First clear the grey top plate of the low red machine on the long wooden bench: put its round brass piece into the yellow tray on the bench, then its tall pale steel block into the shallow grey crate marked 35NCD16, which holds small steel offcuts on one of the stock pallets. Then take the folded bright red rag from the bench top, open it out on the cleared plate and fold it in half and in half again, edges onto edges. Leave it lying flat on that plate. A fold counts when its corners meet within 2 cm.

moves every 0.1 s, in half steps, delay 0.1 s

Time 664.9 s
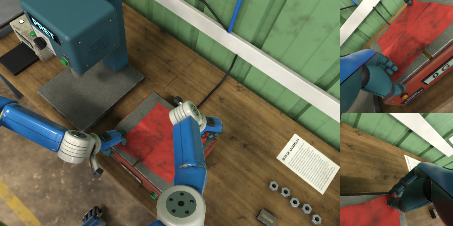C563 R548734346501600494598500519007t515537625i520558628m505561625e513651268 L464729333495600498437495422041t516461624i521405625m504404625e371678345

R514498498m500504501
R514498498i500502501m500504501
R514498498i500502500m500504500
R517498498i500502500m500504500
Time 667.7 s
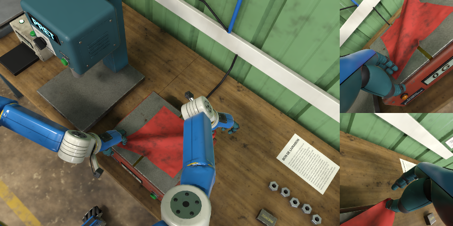C563 R556727346501600494598500518038t514532626i520575628m504594625e515648268 L464729333496600498437495422042t516461624i521405625m505403625e371678345

R483508496i500502500
R481508498t500504499i500502500
R481508498t500504499i500502499
R480508497i500502499
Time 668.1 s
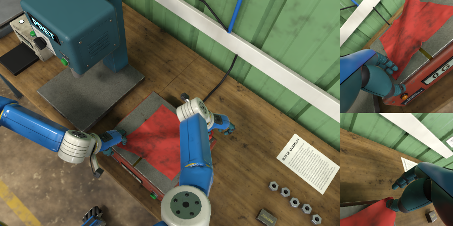C563 R553729346501600494598500518037t514534625i520578628m504594625e515648268 L465729333496600498437495422041t516461624i521405625m505403625e371678345

R480508497t500503499i500503500
R480508497t500503499i500505500
R481508498i500505500
R481508498t500503499
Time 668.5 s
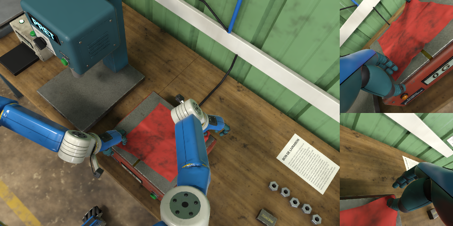C563 R549731346501600494598500518036t514537624i520582627m504594625e515649268 L464729333496600498437495422041t516461624i521405625m505403625e371678345

R480508497i500504499
R483508496i500504499
R487506497i501504499
R490502497i501506500
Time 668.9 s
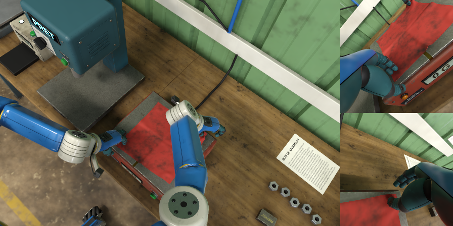C563 R546733346501600494598500519036t515539624i520587626m504594625e514650268 L464729333495600498437495422041t516461624i521405625m504404625e371678345

Ri500506500
Ri500505499
hold
hold
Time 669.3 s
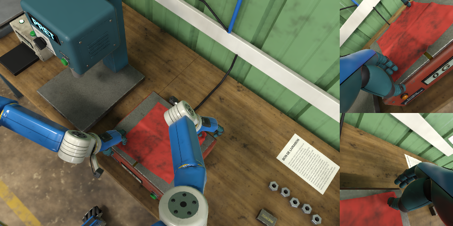C563 R545733346501600494598500519039t515539624i521593626m504594625e514650268 L464729333495600498437495422041t516461624i521405625m504404625e371678345

Rt501501500i500501500
R500494497
R500486497 L497502498
R500474497 L497498498
R498460496e513486493 L497494498
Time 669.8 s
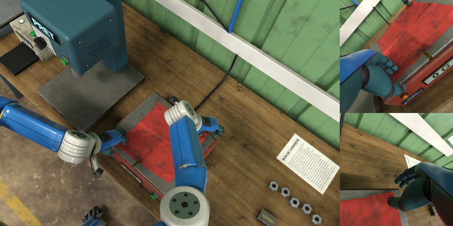C563 R545732345501600494598500518039t515540624i521595625m504594625e515650268 L464729333495600498437495422041t516461624i521405625m504404625e371678345

R492456488500496500500 L498490499
R483462476500490500500 L498486499
R474474462500482500500 L501486498501500498500
R469482452500478500500 L502486497504500498500
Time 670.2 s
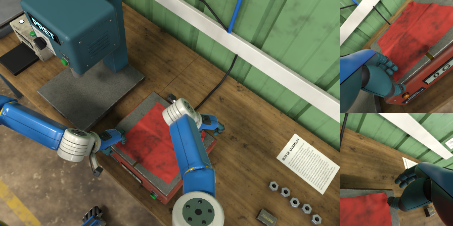C563 R543725343502600494597500523039t515540623i521595625m504594625e520645264 L464728333495600497437494422040t516461624i521405625m504405625e371677345

R466488450499478502500 L504486495504500498500
R464490448499478502500 L504488495505500497500
R466492450499478502500 L504488498504500495500
R464492448502476501500 L503490500504500495500
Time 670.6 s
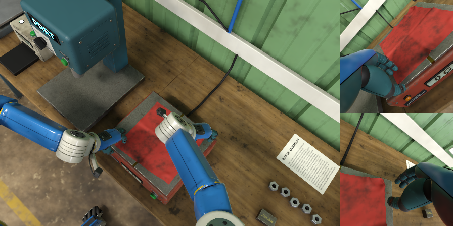C563 R537722334503600494592500538039t515540623i521595625m504594625e529641254 L465726333497600500437498422040t516461624i521405625m504405625e371677345

R464492448502476501500 L501490498
R464492448499476502500 L501492496504500498500
R468492451499478502500
R468496454499480502500
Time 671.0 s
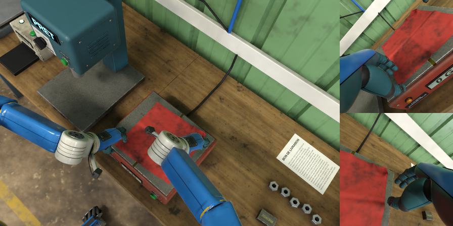C563 R530721325503600495585500553039t515540623i521595625m504594625e536637245 L465724333499600502437501422040t516461624i521405625m504405625e371677345

R467502455499482502500
R465508457498484503500
R464512458498484503500
R464512458498484503500
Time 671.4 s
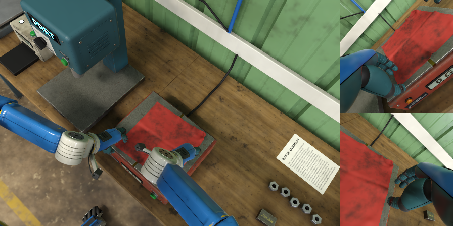C563 R524722316503600495577501563039t515540623i521595625m504594625e539636238 L465724333499600502437501422040t516461624i521405625m504405625e371677345

R464512458498484503500
R464512456498486503500
R463514457498486503500
R464514458497486500500
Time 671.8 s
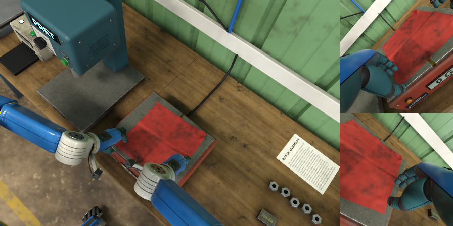C563 R517725308501600494570504571039t515540623i521595625m504594625e540637234 L465724333499600502437501422040t516461624i521405625m504405625e371677345

R469510465499486502500
R477506474499490502500
R488502486
R495500493
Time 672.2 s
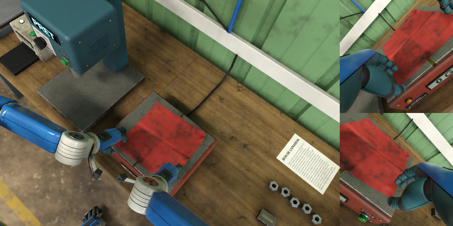C563 R512728303501600493564505577039t515540623i521595625m504594625e541638231 L465724333499600502437501422040t516461624i521405625m504405625e371677345

hold
hold
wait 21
R502490497t500485501i500488500m500488500
R508478496
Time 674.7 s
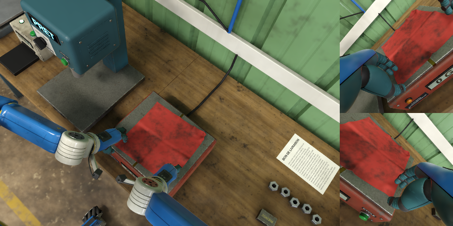C563 R511728302501600492564505577039t515540623i521595625m504594625e541638231 L465724333499600502437501422040t516461624i521405625m504405625e371677345

R517460495i500489500m500488500
R522446492i500489500m500488500
R527438491i500488500m500488500
R527436491i500488500m500489500
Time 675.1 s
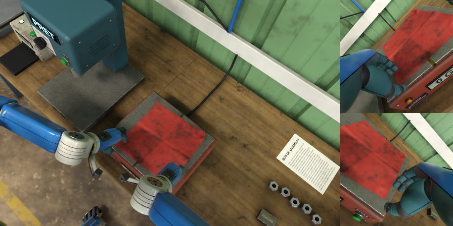C563 R515721302501600492564505577039t515526624i521580626m504579625e542633227 L465724333499600502437501422040t516461624i521405625m504405625e371677345

R527438491t500504499i500499499m500501499
R526440490t500499500i500497500m500497500
R521452493t500504499i500496499m500498500
R512468494t501509498i500491499m500495500
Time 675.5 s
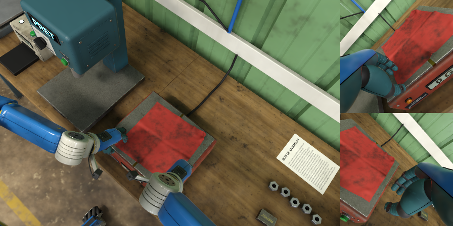C563 R520709300501600493564505577030t515527624i521572625m504572625e544624221 L465724333499600502437501422040t516461624i521405625m504405625e371677345

R505486497t500499500i501500500m500501500
R501494498t500495501i500502501m500499500
hold
Rm500499500
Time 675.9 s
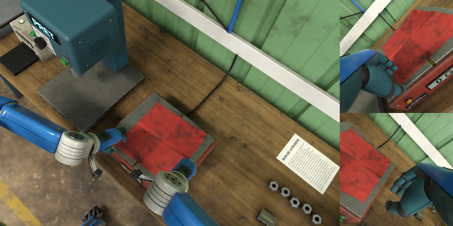C563 R522706300501600493564505577025t515528624i521568625m504569625e544621218 L465724333499600502437501422040t516461624i521405625m504405625e371677345

hold
hold
R491500498499502504500
R484504498500504510500
R474508497501510518500e500502503
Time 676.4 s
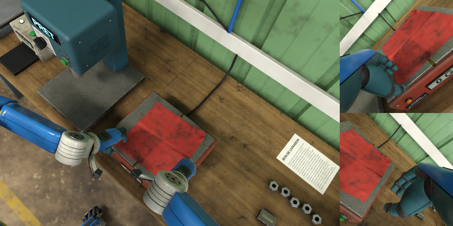C563 R521706300499600492564507576028t515525624i521568626m504568625e544621218 L465724333499600502437501422040t516461624i521405625m504405625e371677345

R465510495500514528500
R454512494500520538500
R444512493499526546500
R434510496498532550500e502518501
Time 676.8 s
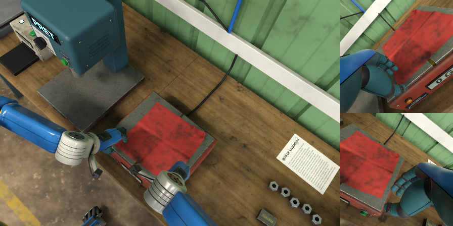C563 R512710298477597493570521569028t515525624i521568626m504568625e544623218 L465724333499600502437501422040t516461624i521405625m504405625e371677345

R426506500498536557500 Le502494504
R421498503496542566500e500520497 L498498499
R418492506493550573500
R419476515492556578500
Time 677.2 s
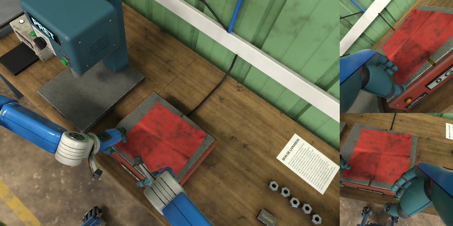C563 R494711298438579503570553548028t515525624i521568626m504568625e544627218 L465724333499600502437501422040t516461624i521405625m504405625e371677345

R423468520488562582500e501528493
R430458526483566589500
R443448536478570592500
R458444543472574596500e499538489
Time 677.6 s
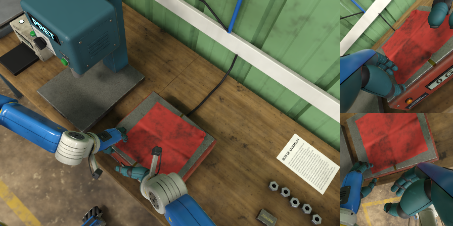C563 R474702304412534532540591514028t515525624i521568626m504568625e544633216 L465724333499600502437501422040t516461624i521405625m504405625e372676345

R478440549468578597500
R499442553464580602500e497538485
R518448555461582607500
R537452556457584612500
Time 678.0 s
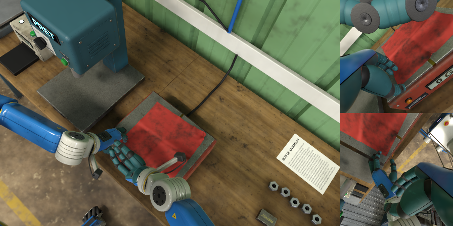C563 R469686318435490575471595487028t515525624i521568626m504568625e544640214 L465724333499600502437501422040t516461624i521405625m504405625e372676345

R555456559454588615500
R569462561458590617500
R577474554459592616500
R581492539459590616500
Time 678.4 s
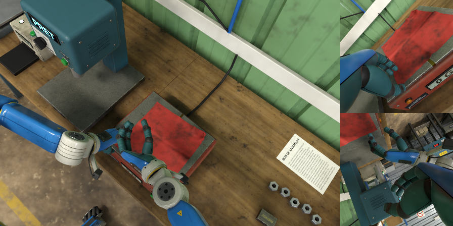C563 R486675335503492600408539506028t515525624i521568626m504568625e543647212 L466724333499600502437501422040t516461624i521405625m504405625e372677345

R577510523461586612500
R570530505464584609500e495522506
R563542489466584603500e495514509
R556550475468582597500e495512509
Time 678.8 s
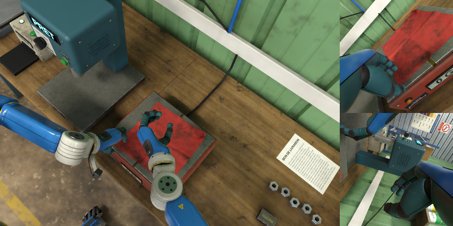C563 R508680340547541578423477559028t515525624i521568626m504568625e542650213 L465724333499600502437501422040t516461624i521405625m504405625e372677345

R542556464469580590500e495512509
R528558456470576579500e495512509
R519554451471574569500e497510510
R510550446471570562500e497510510
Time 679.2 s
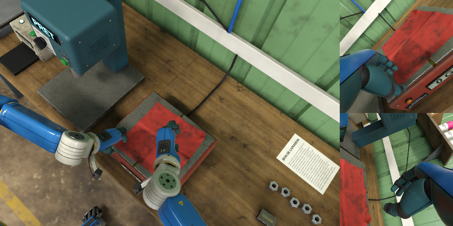C563 R519696330541583537487465593028t515525624i521568626m504568625e541652215 L466724333499600502437501422040t516461624i521405625m504405625e372676345

R501544444473564553500e497508507
R498538445475558544500
R496530448478550534500e498506506
R492526453480544528500
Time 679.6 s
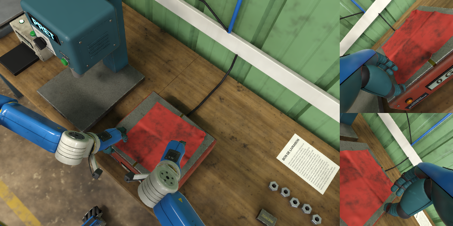C563 R520708316517598507538487591028t515525624i521568626m504568625e541654216 L465724333499600502437501422040t516461624i521405625m504405625e372676345

R491518460483536522500e499502507
R492512468486528517500
R494508475488520511500
R494504482492514507500
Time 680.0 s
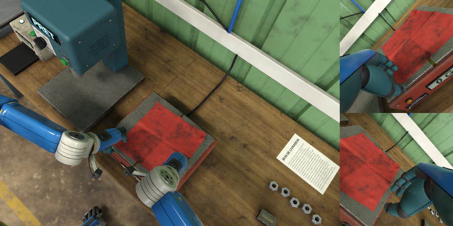C563 R518713306502600494560503580028t515525624i521568626m504568625e540655216 L466724333499600502437501422040t516461624i521405625m504405625e372676345

hold
hold
hold
R498504499 L500498500t499514500i500507500m500507500
R497510500 L500500503499500502500i500512500m500512500
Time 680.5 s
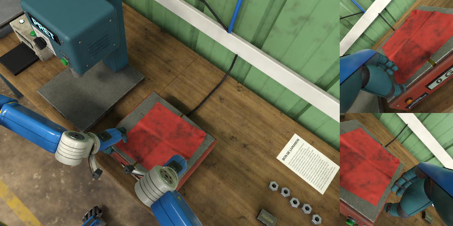C563 R517714304500600491563507577028t515525624i521568626m504568625e540656217 L465724333499600502437501422040t516461624i521405625m504405625e372676345

R496520502 L503500505i500512500m500512500
R495528503 L507502508496500502500t500505500i500512500m500512500
R492532504e494514511 L508504509496500502500i500512500m500512500
R491534505 L507504511496500502500i501512500m500512500
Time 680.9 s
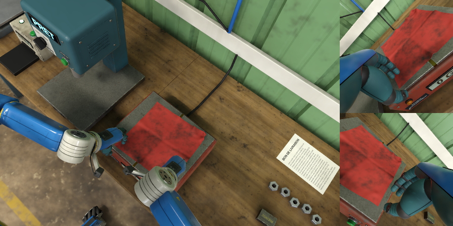C563 R516718305500600491563507577028t515525624i521568626m504568625e539658217 L466725334498600501437499422040t515474624i521419625m504419626e372676346

R493532505 L505502509498500503500t501498500i500501500m500500499
R493534502 L505502509498500503500t501492498i500502499m500500499
R493532502 L505502507498500503500t500499500i500503500m500502500
R493530502 L505502507t500495499i500508499m500506500
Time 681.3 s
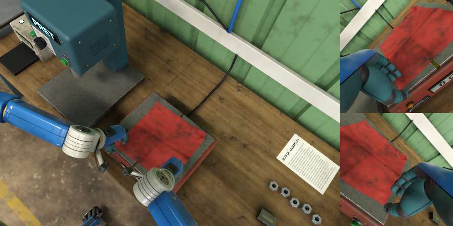C563 R515725306500600491563507577028t515525624i521568626m504568625e538662219 L468726336496600498437496422031t515472624i521427625m504426625e374676346

R495524503 L506500505499500502500t501492497i500510498m500507499
R493518502 L503500502t500504500i500501500m500502500
R497510500 L502502501i500497501
R500504497 L497504500t499508502
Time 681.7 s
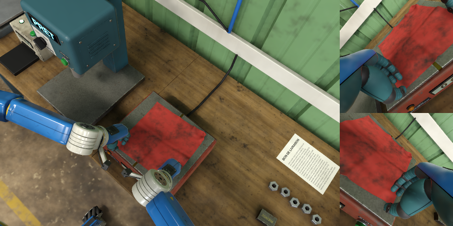C563 R514731307500600491563507577028t515525624i521568626m504568625e536665220 L469727338494600497437494422017t516467622i521436624m504433624e375676346

R500506497 L497508498
R498510499 L497512498
R498508499 L500510497
R498504499 L500506500
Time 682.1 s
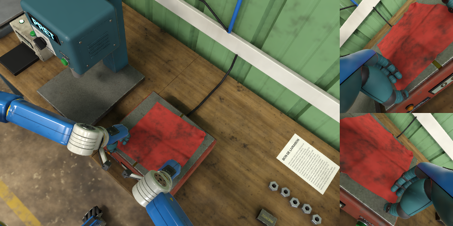C563 R514733307500600491563507577028t515525624i521568626m504568625e536666219 L469729338494600497437494422028t515475624i521432625m504432625e375677346

L500502500
hold
hold
hold
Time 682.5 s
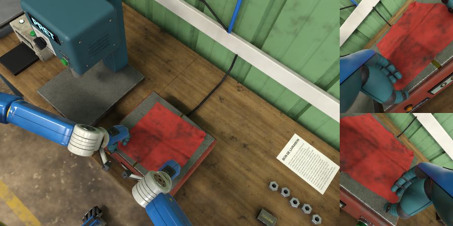C563 R514734307500600492563506577028t515525624i521568626m504568625e535666219 L469729338495600497437495422028t515475624i521433625m504432625e375677345

R497500498 L497502498i500498500
R495500493 L495502496500500500500
R492502488501500498500 L493502492501500498500i501498501
R488502486502500497500i500500499 L490502490502500497500
R485502483502500497500 L489502488502500497500m500499501
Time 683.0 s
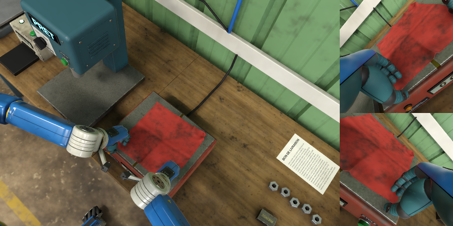C563 R513734306501600493563505577028t515525624i521568626m504568625e535667219 L469729337496600498437496422028t515475624i521431625m504432625e374677345

R485502483502500497500 L489502488502500497500
R485500483504500498500m500501501e499500492 L490504490504500498500m500501500
R487500482505500497500i500500501 L490504490i500501500m500501500
R487500482 L490504490503500500500i499501500
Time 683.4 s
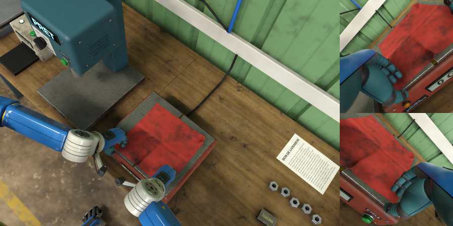C563 R511734303503600495563502578028t515525624i521568625m504568625e535668217 L467730336498600501437500422029t515475624i522430626m504432625e372678344

R488502483502500497500 L489504488502500497500
R488502483502500497500 L489504488502500497500i499501500
R485502483502500497500 L489504488502500497500
R485502483502500497500 L490504490504500498500
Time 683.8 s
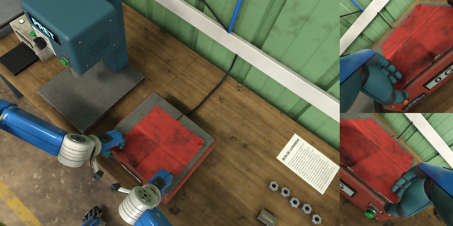C563 R509734300506600498563498578028t515525624i521568626m504569625e535669214 L466730334501600503437503422028t515475624i521431626m504432625e370679343

R487502484502500497500 L490504490i500501499
R490502487504500498500 L492502491501500498500
R492502491 L493502492501500498500
R495502493500500500500 Li501500500m500499500
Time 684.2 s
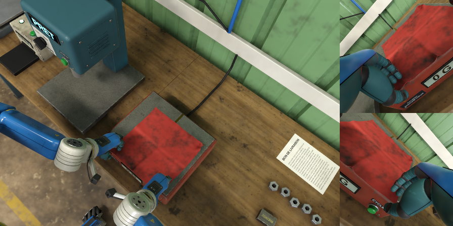C563 R507734298508600501563494577028t515525624i521568626m504569625e534670212 L465730332502600506437506423028t515475624i521432625m504432625e369680342

L497502498
hold
Rm500499500
hold
R498502499501500498500 L497502498501498498500i499499500
R497502498505500497500 L497502498505500497500
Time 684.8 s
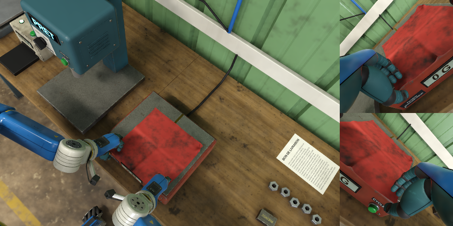C563 R506734298508600501563494577028t515525624i521568626m504568625e534670212 L464730332503600506437507423028t515475624i521432625m504432625e369680342

R497504495509500492500 L495504496509500492500i500499501e494504498
R497506495514500488500m500501501 L495506496514500488500
R497506495518500484500e490516490 L495506496518500484500m500499501
R497506495519500482500 L495508496521500483500
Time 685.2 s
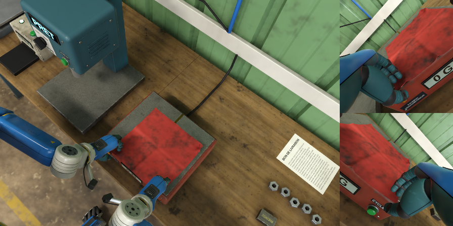C563 R506734298515599509562484577027t515525624i521568626m504567625e533673210 L464730332509599514438517423028t515475624i521432626m504432625e367681341

R497508495519500482500 L495508496521500483500
R495508496521500483500 L495508496519500482500
R497508498521500483500m500502500 L497508498519500482500
R497508498521500483500 L497508498519500482500
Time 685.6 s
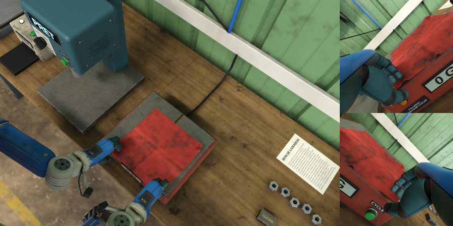C563 R506735298527594522559466573028t515525624i521568626m504568626e530677208 L463731331521594528441535427029t515475624i521431626m504431625e364685338

R498508496519500482500e485520493 L497508498521500483500
R498508496519500482500 L497508498521500483500
R498508499522500482500 L497508498519500482500m500501500e497516485
R498508499522500482500m500499501 L497508498519500482500
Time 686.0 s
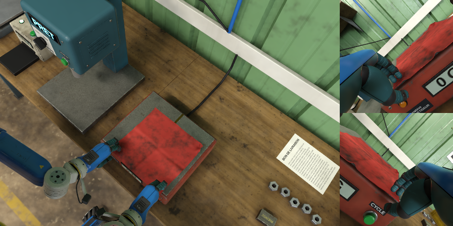C563 R507736298538586535554449567029t515525624i521568626m504570625e527681206 L463732331532586541446552434029t515475624i521431626m504431626e361688333

R497506498518500484500 L498508499518500484500
R498504499513500490500m500498500 L498504499514500488500
R498502499508500493500 L498502499509500492500i500501499
hold
